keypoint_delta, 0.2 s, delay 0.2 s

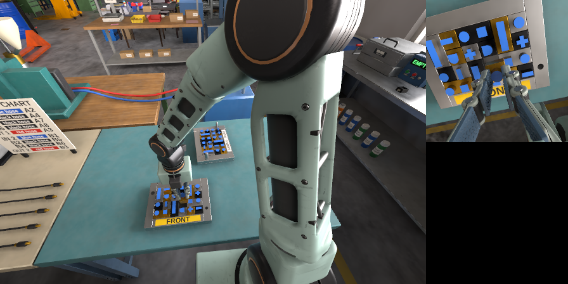R -113 588 299, 1 100 0, 99 -1 14, 17. Base. Camera 702, 0 72 69, 100 0 0

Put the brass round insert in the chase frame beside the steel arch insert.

R493513498506499501489500496 B500500500
